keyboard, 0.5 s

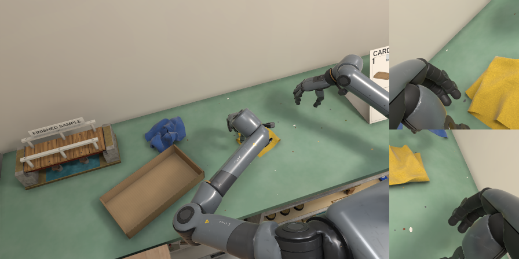R 392 931 879, 0 100 0, -93 0 38, 50, tips 17 14 124, 27 80 125, 6 80 125, -16 80 121. L 111 945 743, 0 100 0, 14 0 -99, 39, tips 17 -19 124, 26 -74 125, 6 -75 125, -15 -75 121. Camera 1027, -5 77 63, 100 7 0

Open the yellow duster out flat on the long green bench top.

L> d12 f16 s11 q17 x1
